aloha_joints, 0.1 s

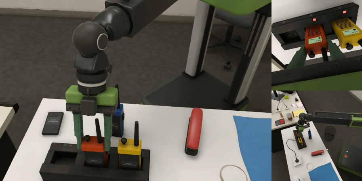R joints -17 307 10 -72 -29, 905 310 919, 25 25 -93, -71 71 0, 56. Torso joints 659. Camera 1072 664 1453, -47 -56 -68, -76 64 1
[-0.301, 0.307, 0.178, -1.249, -0.512, 0.51, 0.659]

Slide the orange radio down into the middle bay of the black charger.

[-0.301, 0.307, 0.178, -1.250, -0.512, 0.42, 0.658]
